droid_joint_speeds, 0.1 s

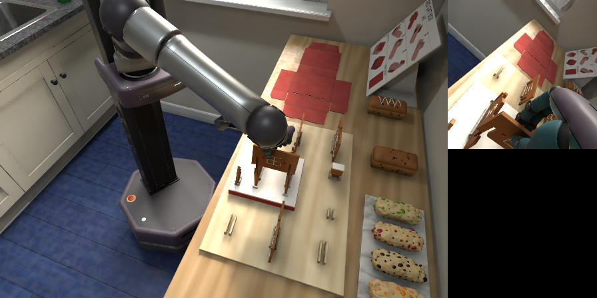R joints 17 57 38 64 5 80 -118, 581 123 1032, 4 7 -100, -59 81 3, 1, tips 15 40 124, 23 56 125, 5 56 125, -10 43 56, -22 42 51. Torso joints 755. Base. Camera 930 -264 1612, -55 38 -74, 58 81 -1

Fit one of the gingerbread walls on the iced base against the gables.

[0.01, 0.08, -0.02, 0.04, -0.03, -0.09, -0.06, 1.00, 0.000, -0.011, 0.001, 0.001, 0.010, 0.001, 0.000, 0.000, 0.000, 0.000, 0.000, 0.000, 0.000, 0.000, 0.000, 0.000, 0.000, 0.000, 0.00]
